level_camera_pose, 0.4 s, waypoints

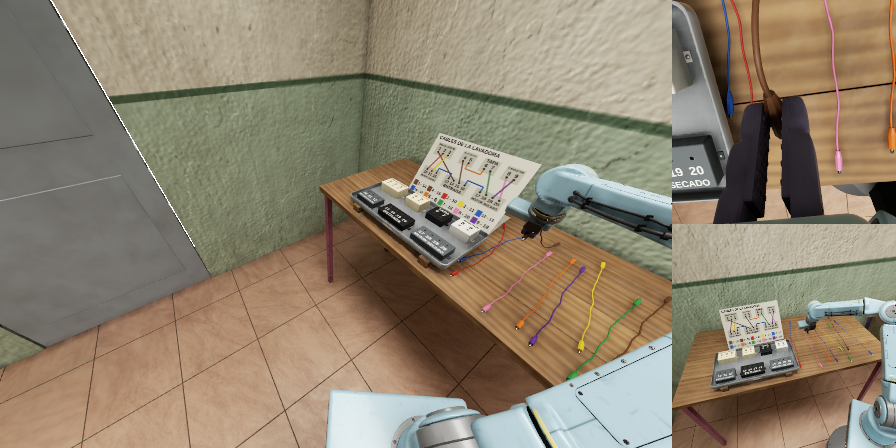R 550 426 466, 29 93 23, 58 2 -81, 9. Base. Camera 621, 0 65 76, 100 0 0
R637607366529593523558502419009 B500500500

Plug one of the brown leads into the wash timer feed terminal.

R644581371548570553573503431000
